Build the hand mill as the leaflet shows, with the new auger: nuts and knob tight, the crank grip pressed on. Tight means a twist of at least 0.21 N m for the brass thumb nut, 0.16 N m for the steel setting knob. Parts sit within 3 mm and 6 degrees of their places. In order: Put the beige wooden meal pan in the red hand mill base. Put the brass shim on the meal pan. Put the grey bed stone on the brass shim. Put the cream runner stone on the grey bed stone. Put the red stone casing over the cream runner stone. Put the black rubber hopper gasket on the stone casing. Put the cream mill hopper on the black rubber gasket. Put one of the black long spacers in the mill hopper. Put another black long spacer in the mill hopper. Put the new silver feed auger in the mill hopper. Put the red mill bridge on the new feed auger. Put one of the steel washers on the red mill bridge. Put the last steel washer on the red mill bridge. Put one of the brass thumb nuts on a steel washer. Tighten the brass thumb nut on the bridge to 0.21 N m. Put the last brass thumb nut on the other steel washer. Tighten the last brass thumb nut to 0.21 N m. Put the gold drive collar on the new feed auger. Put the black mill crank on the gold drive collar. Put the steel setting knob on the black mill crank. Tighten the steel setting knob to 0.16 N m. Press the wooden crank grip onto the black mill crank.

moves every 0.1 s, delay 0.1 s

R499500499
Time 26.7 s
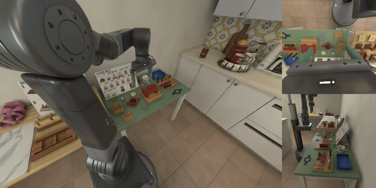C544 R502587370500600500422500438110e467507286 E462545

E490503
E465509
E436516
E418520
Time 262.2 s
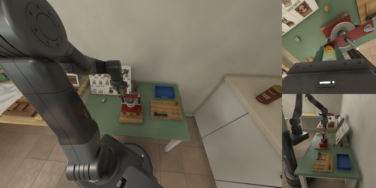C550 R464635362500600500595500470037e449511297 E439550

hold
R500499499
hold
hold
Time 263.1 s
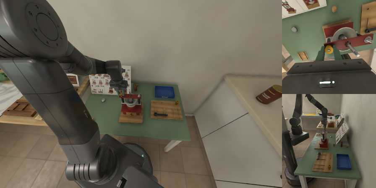C550 R464635362500600500596500473027e449511297 E439550

R499499499500558501500
R499499500500559500500
R499499500500559500500
R498499500501560500500
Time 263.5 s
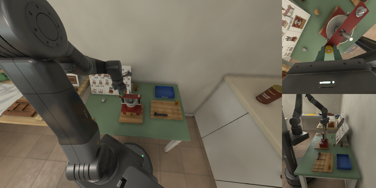C550 R464635362500600500544500410027e449511297 E439550

R498499500501560500500
R498499500500559500500
R498499500500559500500
R498499500501560500500
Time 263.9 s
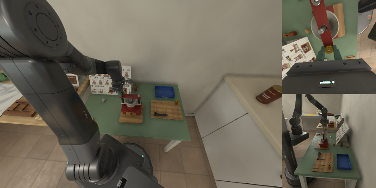C550 R464635361501600500457500410027e449511297 E439550

R498499500501560500500
R499499500501559500500
R499499500501559500500
R499499501501560500500
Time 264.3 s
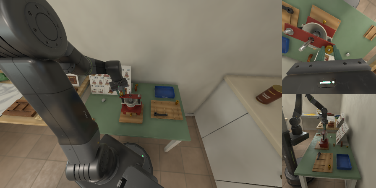C550 R465635361501600500403500477027e449511297 E439550

R499499501500560500500
R499500501501559500500
R499500501501559500500
R499500501501560500500
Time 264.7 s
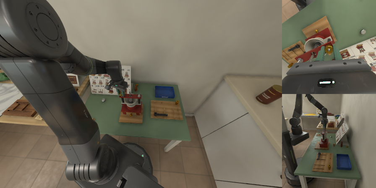C550 R464635361500600500421501561027e449511297 E439550

R499500501501560500500
R500500501501559500500
R500500501501559500500
R500499501501560500500
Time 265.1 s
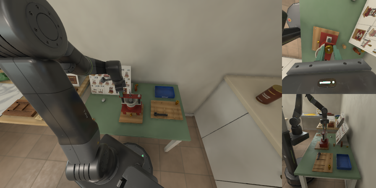C550 R464635361500600499498501600027e449511297 E439550

R500499500501560500500
R499499500501559500500
R499499500501559500500
R499499500500555500500
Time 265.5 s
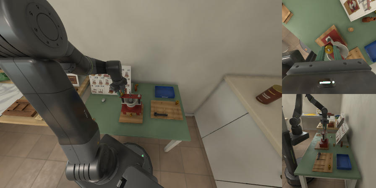C550 R464635361500600500577500563027e449511297 E439550

R499499500500535500500
hold
hold
hold
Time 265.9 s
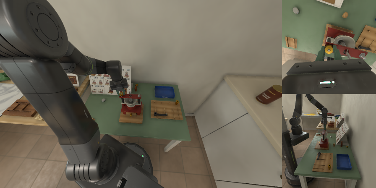C550 R464635361500600500597501526027e449511297 E439550

R499499499501500500514
R499499499501500500510
hold
hold
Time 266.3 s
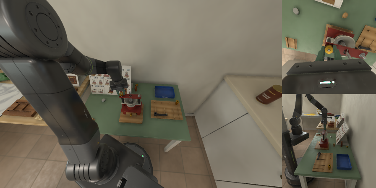C550 R464635361500600500597500526039e449511297 E439550

hold
hold
R500500500500486500500
R500500500500463499500
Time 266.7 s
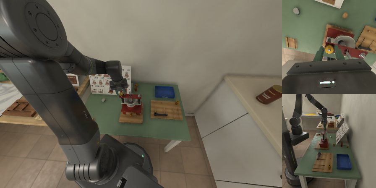C550 R464635361500600500594500534037e449511297 E439550

R500500499500447499500
R499500499500441500500
R500499499500441500500
R500499500500441500500
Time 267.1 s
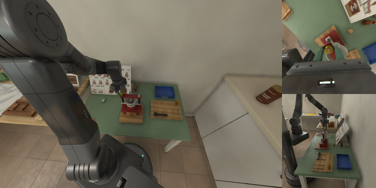C550 R464635361500600500537500593037e449511297 E439550

R499500499500441500500
R499500499500441500500
R500499499500441500500
R500499499500441500500
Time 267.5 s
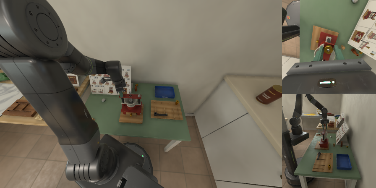C550 R464635362500600500451500587037e449511297 E439550

R499499499500441500500
R499500499500441499500
R500500499500441499500
R500500499500441500500
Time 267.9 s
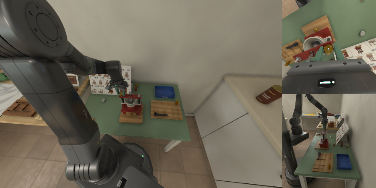C550 R464635362500600500401500516037e449511297 E439550

R500499499500441500500
R500499499500441500500
R500499499500441500500
R500500499500441500500
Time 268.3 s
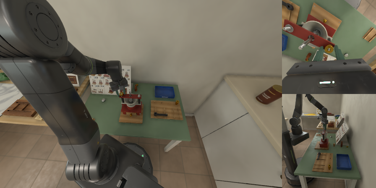C550 R464635362500600500426500433037e449511297 E439550

R499500499500441499500
R499499499500441499500
R500499499500441500500
R500499499500441500500
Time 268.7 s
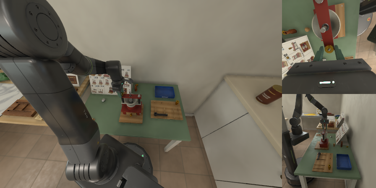C550 R464635362500600500506500400037e449511297 E439550

R500499499500454500463
R499499499500478500500
hold
R500500500
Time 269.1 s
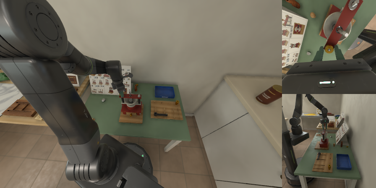C550 R464635361500600500546499411027e449511297 E439550

R499500501501500500500
hold
R499500500501512500500
R499500500501534500500
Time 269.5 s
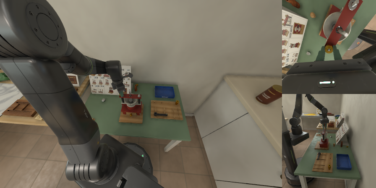C550 R464635362500600500540500408026e449511297 E439550

R499500500501549500500
R499500500501554500500
R499500500501555500500
R499500500501555500500
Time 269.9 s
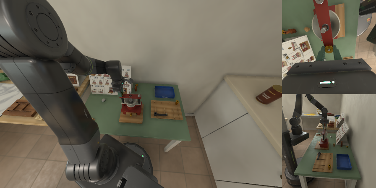C550 R464635362500600500465500406026e449511297 E439550

R499500500501555500500
R499500500501555500500
R499500500501555500500
R499500500501555500500
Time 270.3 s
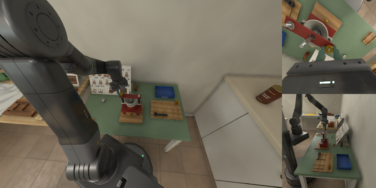C550 R464635361500600500407500462026e449511297 E439550

R499500500500555499500
R499500500500555499500
R499500500500555500500
R499500500500555500500
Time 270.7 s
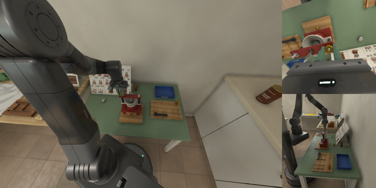C550 R464635361500600500409500542026e449511297 E439550

R499500500500555500500
R499500500500555500500
R499500500500548500500
R499500499500479500500
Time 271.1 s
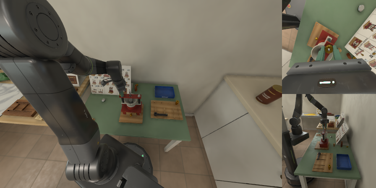C550 R464635361500600500464500593026e449511297 E439550

hold
hold
hold
hold
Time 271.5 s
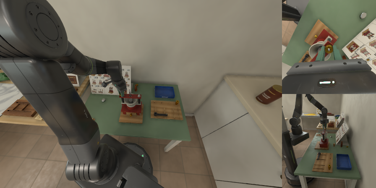C550 R464635361500600500435500576026e449511297 E439550

R499500500500503500500
R499499500500506500500
R499499500500505500500
hold
hold
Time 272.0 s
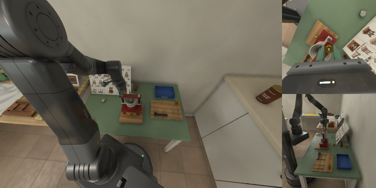C550 R464635361500600500439500579026e449511297 E439550

R499499500500509500500
R499499499500517500500
R499500499500520500500
R500500500500520500500
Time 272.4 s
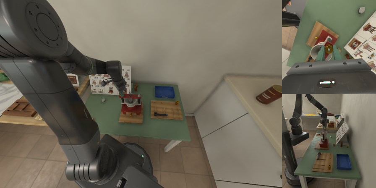C550 R464635361500600500451500587026e449511297 E439550

R500499500500520500500
R500499500500520500500
R500499500500521500500
R499500500500521500500
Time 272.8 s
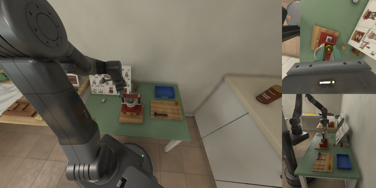C550 R465635361500600500478500597026e449511297 E439550

R500500500500520500500
R500500500500519500500
R500500500500513500500
hold
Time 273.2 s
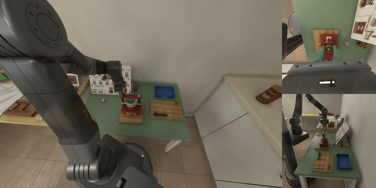C550 R465635361500600500503500600026e449511297 E439550

R500500500500503500500
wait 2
R500500500500502500514
R500500500500502500513
hold
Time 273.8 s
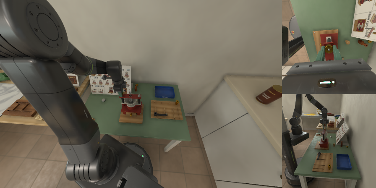C550 R465635361500600500505500600026e449511297 E439550

hold
hold
R499499499
hold
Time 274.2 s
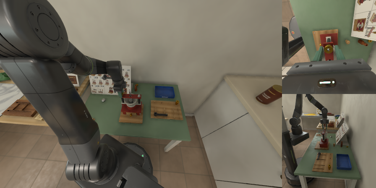C550 R465635361500600500507500600039e449511297 E439550

hold
hold
R500492499
R501486500
R504485504500496499500
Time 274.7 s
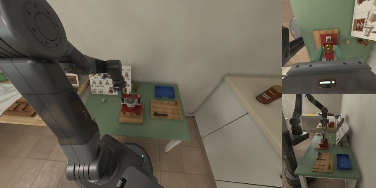C550 R465632362500600500507500600039e450511295 E439550

R509488510500491498503
R521491522500481496500
R533493534501471493500
R538495544502464492500
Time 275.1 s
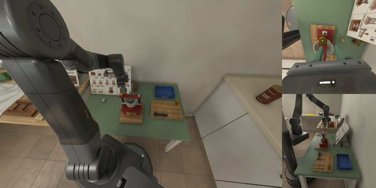C550 R474628371506600501479500598040e452513300 E439550

R539497549504462491500
R536501552506461492500
R532504555506461492500
R526509558507461493500
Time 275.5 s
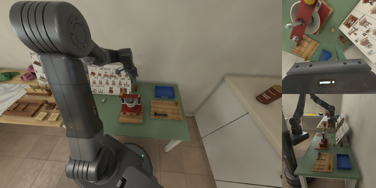C550 R489628394513598513429500570042e457519313 E439550

R519515558508461494500
R512522554509462496500
R507527549509463497500
R502529542509465498500
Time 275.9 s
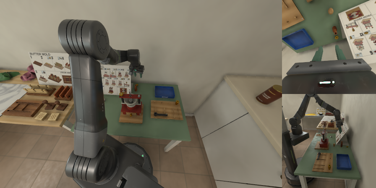C550 R496637418506595530402500520042e462530328 E439550

R498530535509467500500
R496531529509469501500
R494533524508469502500
R491534521508468503500
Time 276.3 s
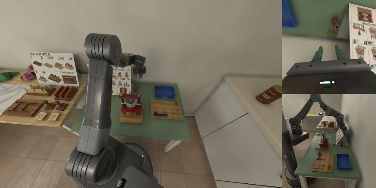C550 R495651431488591540404500472042e469543339 E439550

R489535519508467504500
R489539517508465505500
R489542515507464506500
R491540511506468506500
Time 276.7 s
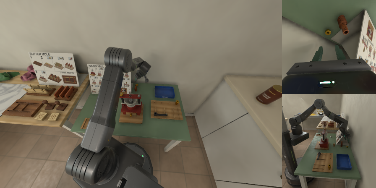C550 R490668439462585536431500428042e478563350 E439550

R492534507505474506500
R495523503503484504500
R497515500501493502500
R498506499
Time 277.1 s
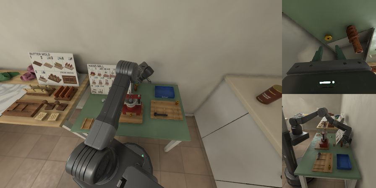C550 R488680441448581528453500412042e482579356 E439550

R499502499
hold
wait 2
R502506498
R505514498
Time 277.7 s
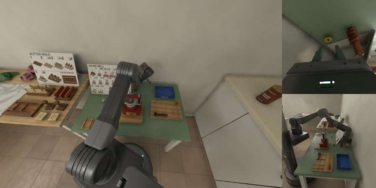C550 R489681441448581528453500412042e483580356 E439550

R503518500
R499518501
R495515501
R494510502
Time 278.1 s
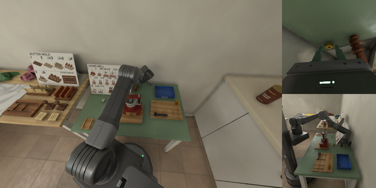C550 R489689442448581528453500412042e483586358 E439550

R496504501
hold
R500499499501500500460
R500499499501500500460
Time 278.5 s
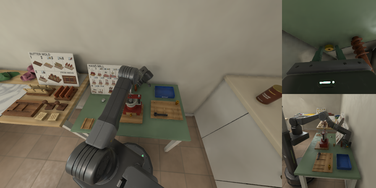C550 R488691442448581528453500412042e483587358 E439550

R499499499500500499460
hold
R499499500500500500473
hold
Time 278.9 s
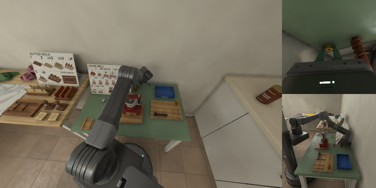C550 R488691442449581528453500412026e483587358 E439550

hold
R500499499
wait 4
R505491497
R511482492500499500500
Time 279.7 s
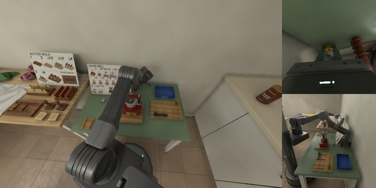C550 R489689442448581528453500412026e483586358 E439550

R517468482500494500500
R519458470500488500500
R515453458500480500500
R508456449499473500500
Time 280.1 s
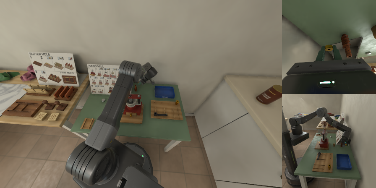C550 R496673430445581519468501405026e487573352 E439550

R502458446499472500500
R499458446499474500500
R499455447499481500500
R500454449499487500500
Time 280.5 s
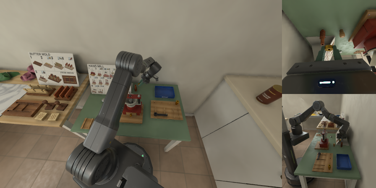C550 R496655407442581498503501400026e487555343 E439550

R500454448500492500500
R500456447499494500500
R501459444499494500500
R501464443499493501500
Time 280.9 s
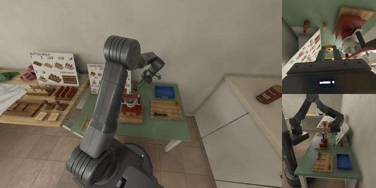C550 R497636385442581493514501401026e484536327 E439550

R499470442499492501500
R497475445499491500500
R497483456500493500500
R498492470500495500500
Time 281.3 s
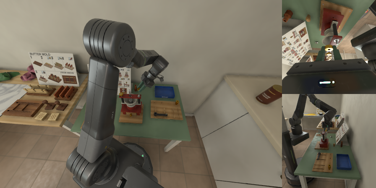C550 R497625363443581487524501403026e480524313 E439550

R499502484499496500500
R499507494
hold
R499501499
